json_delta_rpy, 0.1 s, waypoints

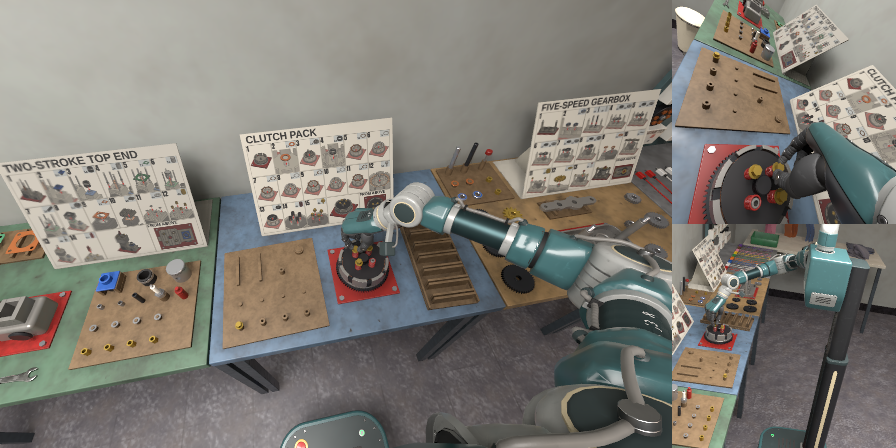R 504 -143 904, 0 -1 -100, 55 84 -1, 0, tips 16 36 124, 16 58 125, 7 44 68, -10 40 60, -21 39 54. Base. Head -11 53. Camera 126 -19 1528, 59 -11 -80, -19 -98 0

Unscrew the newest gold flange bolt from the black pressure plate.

{"arm": {"position": {"x": -0.7, "y": 0.5, "z": -0.2}, "rotation": {"roll": 0.2, "pitch": 0.3, "yaw": 30.6}, "grip": 0.01, "thumb": {"thumb_x": 0.8, "thumb_y": 10.8, "thumb_z": -3.4}, "index": {"index_x": 2.0, "index_y": -11.8, "index_z": -4.1}, "middle": {"middle_x": 0.0, "middle_y": 0.0, "middle_z": -3.0}, "ring": {"ring_x": 0.0, "ring_y": 1.0, "ring_z": -3.0}, "little": {"little_x": 0.0, "little_y": 1.0, "little_z": -2.0}}, "base": {"forward": -0.4, "left": -0.1, "turn_left": 0.0}, "head": {"pan": -0.6, "tilt": -0.4}}
